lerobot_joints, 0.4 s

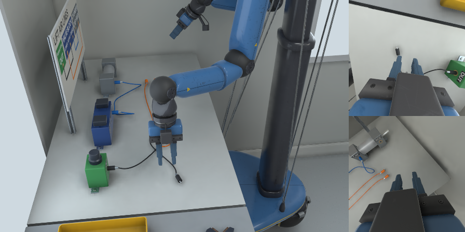R joints -21 -32 139 -24 -77 40, 351 -208 186, 58 -21 -79, -34 -94 0, 30. L joints 43 4 98 -8 -96 53, 351 513 86, -2 17 -99, 99 13 0, 30. Torso joints 791. Base. Camera 279 1313 810, 5 -82 -58, -100 -4 -3
{"right_j1.pos": -20.8, "right_j2.pos": -32.4, "right_j3.pos": 138.7, "right_j4.pos": -24.1, "right_j5.pos": -76.7, "right_j6.pos": 39.8, "right_grip.pos": 32, "left_j1.pos": 43.4, "left_j2.pos": 3.7, "left_j3.pos": 98.4, "left_j4.pos": -7.8, "left_j5.pos": -96.1, "left_j6.pos": 52.7, "left_grip.pos": 31, "t1.pos": 790.8, "forward.pos": 0.0, "left.pos": 0.0, "turn_left.pos": 0.0}

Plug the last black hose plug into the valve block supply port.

{"right_j1.pos": -20.7, "right_j2.pos": -32.4, "right_j3.pos": 138.7, "right_j4.pos": -24.1, "right_j5.pos": -76.7, "right_j6.pos": 39.8, "right_grip.pos": 32, "left_j1.pos": 46.5, "left_j2.pos": 1.1, "left_j3.pos": 97.7, "left_j4.pos": -8.8, "left_j5.pos": -94.5, "left_j6.pos": 65.4, "left_grip.pos": 31, "t1.pos": 790.8, "forward.pos": 0.1, "left.pos": 0.0, "turn_left.pos": 0.0}
